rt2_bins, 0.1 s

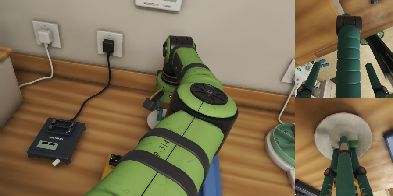R 617 -303 43, 0 0 -100, 0 -100 0, 21. L 446 162 263, 0 0 -100, 0 -100 0, 102. Camera 87 -270 554, 76 4 -64, 13 -99 10

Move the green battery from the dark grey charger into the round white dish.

0 129 128 127 128 128 128 254 128 128 128 128 128 128 0
